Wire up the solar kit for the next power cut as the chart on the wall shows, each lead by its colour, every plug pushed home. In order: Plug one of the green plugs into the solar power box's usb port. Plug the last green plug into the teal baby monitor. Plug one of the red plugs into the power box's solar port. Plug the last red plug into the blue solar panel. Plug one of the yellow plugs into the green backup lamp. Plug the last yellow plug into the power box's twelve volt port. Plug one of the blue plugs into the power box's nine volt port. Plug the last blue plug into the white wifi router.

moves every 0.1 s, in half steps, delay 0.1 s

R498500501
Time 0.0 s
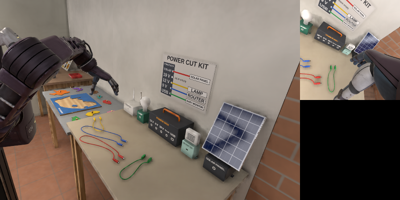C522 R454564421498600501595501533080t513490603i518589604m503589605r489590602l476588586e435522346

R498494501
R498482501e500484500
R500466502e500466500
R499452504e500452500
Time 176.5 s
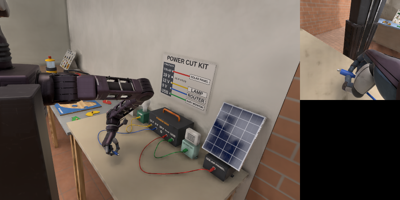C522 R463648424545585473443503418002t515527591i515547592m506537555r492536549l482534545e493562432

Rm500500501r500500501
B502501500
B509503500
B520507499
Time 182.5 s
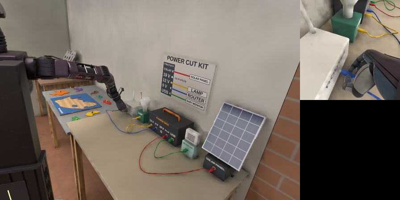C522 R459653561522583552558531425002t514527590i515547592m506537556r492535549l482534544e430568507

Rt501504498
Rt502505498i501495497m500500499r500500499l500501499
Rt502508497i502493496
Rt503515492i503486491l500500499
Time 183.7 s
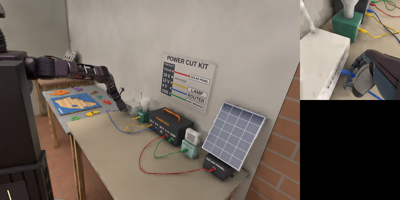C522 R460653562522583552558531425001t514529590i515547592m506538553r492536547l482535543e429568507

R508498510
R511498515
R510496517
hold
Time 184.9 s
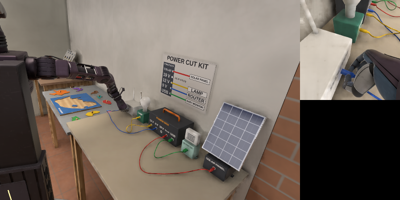C522 R461653563522583552558531425001t515529590i515547592m506538553r492536547l482535543e429568507

Rt503518489i504483487
Rt501506497i501493496
Rt500499500i500501500
Rt500497500i500503500
Rt500495500i500505500
Rt499493501i499509500m500499504r500500501l501498502
Rt499496500i499507500m500498506r500497503l500499502
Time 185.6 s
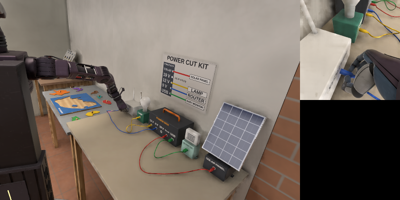C522 R460653562522583552558531425006t515525591i515549592m506538553r492536547l482535543e429568507

Rt499500500i499504500m499499507r500498505l500499504
Rm499500505r500499503l500499503
Rm500500504r500500502l501498503
Ri500499500r500500502l501499503
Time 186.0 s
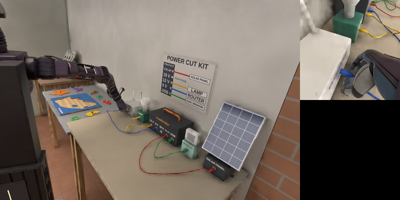C522 R460653562522583552558531425011t514522591i514556592m505537560r492534552l482534547e429568507

hold
Rm500500501r500500502
Rr500500502
R496492493l500500501
R491480486
R483466477
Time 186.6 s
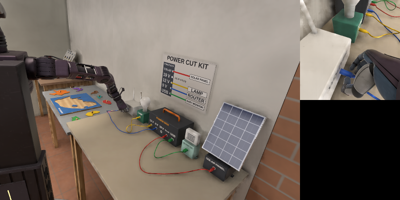C522 R460653562522583552559531425010t514523591i514555592m505536562r492534555l482533550e429568507

R472454469501498502500
R456452459501494504500i500501500
R441458453503488507500
R434466456504486507500t500499500
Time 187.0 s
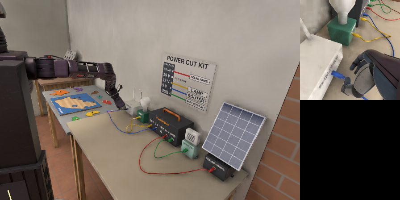C522 R455645557520583552559532426010t514523591i514555592m505536562r492534555l482533550e437560501

R437472461504486507500
R450478468505490505500
R462484477503492505500
R475490486
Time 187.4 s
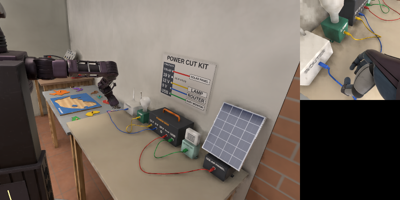C522 R444639549512582556564537433011t514522591i514556592m505536562r492534555l482533550e444557493

hold
hold
hold
R488494491t499495500i499506500
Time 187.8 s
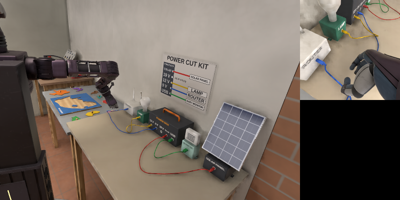C522 R441638547510582557565538434011t514522591i514556592m505536562r492534555l482533550e445556491

R476488480
R464480471t499488501i499514501
R456478467t500495500i500504500
R460480470t499490504i499512506
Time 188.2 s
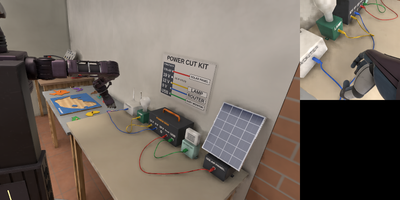C522 R436636543510582557565538434024t513514591i513566593m505536562r492534555l482533550e446556490

R468486478t499490506
R482492488
Rt500495503
hold
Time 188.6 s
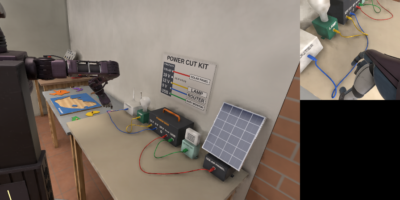C522 R431633539510582557565538434039t512504597i512575598m505536562r492534555l482533550e447555489

hold
hold
hold
hold
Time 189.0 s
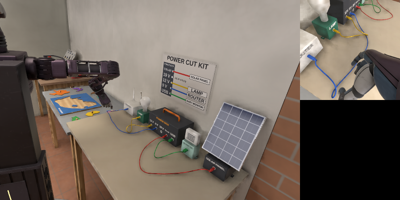C522 R432633539510582557565538434040t513503598i512575598m505536562r492534555l482533550e447555488

hold
hold
hold
hold
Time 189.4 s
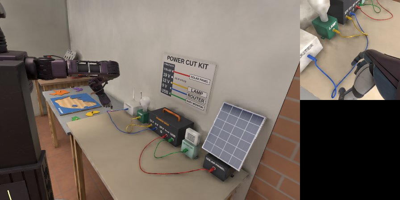C522 R432633539510582557565538434040t513503598i512575598m505536562r492534555l482533550e447555488

done
